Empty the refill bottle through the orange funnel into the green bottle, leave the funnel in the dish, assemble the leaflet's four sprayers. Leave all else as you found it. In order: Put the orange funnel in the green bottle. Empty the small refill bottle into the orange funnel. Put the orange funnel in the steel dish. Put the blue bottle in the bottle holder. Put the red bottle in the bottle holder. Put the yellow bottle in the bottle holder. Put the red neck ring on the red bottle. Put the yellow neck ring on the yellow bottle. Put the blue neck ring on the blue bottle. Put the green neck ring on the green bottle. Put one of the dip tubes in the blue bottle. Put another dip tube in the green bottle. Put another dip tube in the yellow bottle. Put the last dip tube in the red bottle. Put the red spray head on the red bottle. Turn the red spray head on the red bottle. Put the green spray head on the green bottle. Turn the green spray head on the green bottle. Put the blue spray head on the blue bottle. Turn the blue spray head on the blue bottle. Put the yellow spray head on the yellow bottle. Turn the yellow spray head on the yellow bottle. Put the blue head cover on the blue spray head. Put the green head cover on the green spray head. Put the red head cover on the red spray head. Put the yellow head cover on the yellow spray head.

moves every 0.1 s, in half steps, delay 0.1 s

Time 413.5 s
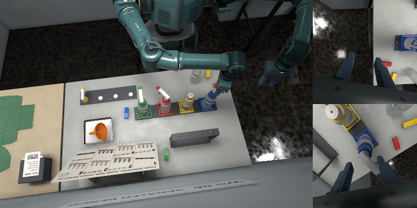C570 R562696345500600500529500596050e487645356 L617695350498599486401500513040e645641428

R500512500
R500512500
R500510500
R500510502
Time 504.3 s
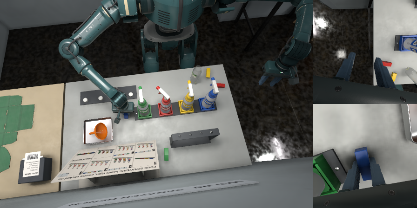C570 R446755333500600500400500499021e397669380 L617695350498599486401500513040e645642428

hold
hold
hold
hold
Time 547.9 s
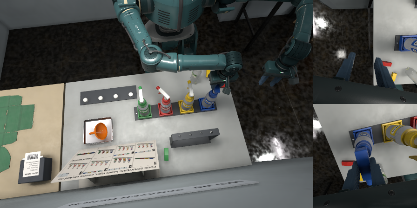C570 R561701350500600500401500486021e487649355 L617695350498599486401500513040e645641428

hold
hold
hold
hold
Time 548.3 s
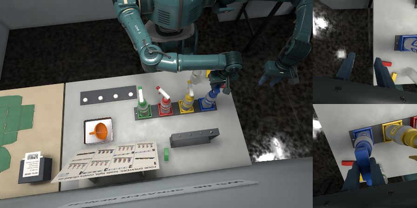C570 R561701350500600500401500486021e487649355 L617695350498599486401500513040e645641428

hold
hold
hold
hold
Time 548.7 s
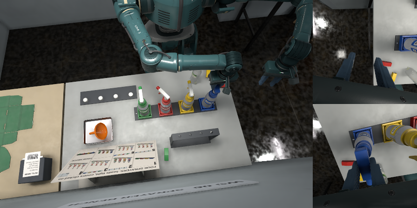C570 R561701350500600500401500486021e487649355 L617695350498599486401500513040e645641428

hold
hold
hold
hold
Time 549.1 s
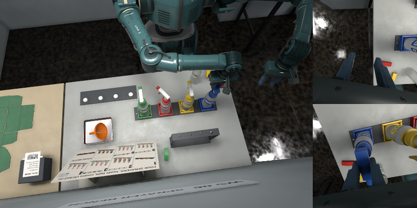C570 R561701350500600500401500486021e487649355 L617695350498599486401500513040e645641428

hold
hold
hold
hold
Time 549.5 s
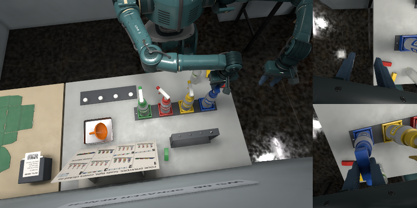C570 R561701350500600500401500486021e487649355 L617695350498599486401500513040e645641428

hold
hold
hold
hold
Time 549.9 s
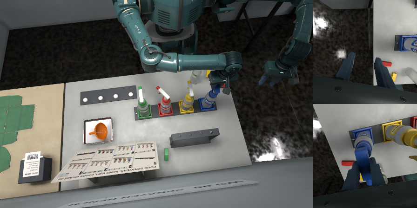C570 R561701350500600500401500486021e487649355 L617695350498599486401500513040e645641428

hold
hold
hold
hold
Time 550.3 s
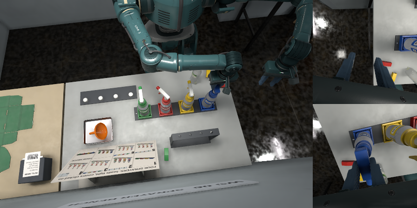C570 R561701350500600500401500486021e487649355 L617695350498599486401500513040e645641428

hold
hold
hold
hold
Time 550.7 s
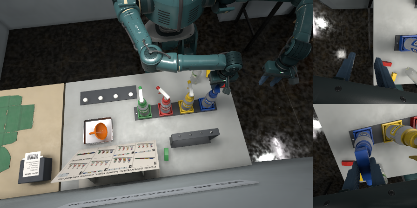C570 R561701350500600500401500486021e487649355 L617695350498599486401500513040e645641428

hold
hold
hold
hold
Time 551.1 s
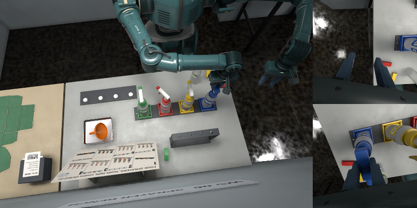C570 R561701350500600500401500486021e487649355 L617695350498599486401500513040e645641428

hold
hold
hold
hold
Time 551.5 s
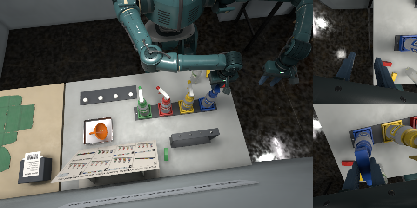C570 R561701350500600500401500486021e487649355 L617695350498599486401500513040e645641428

R500502500
R500504500
R500506500
R500504500
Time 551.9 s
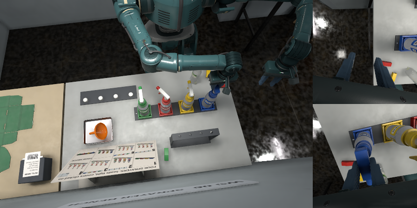C570 R561702350500600500401500486021e487650355 L617695350498599486401500513040e645641428

R500502500
hold
hold
hold
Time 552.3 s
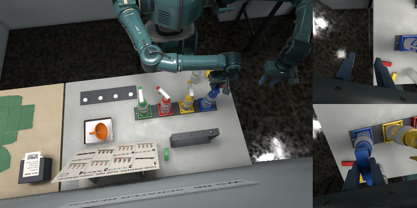C570 R561702350500600500401500486021e487650355 L617695350498599486401500513040e645641428

R500502500500500500515
hold
hold
hold
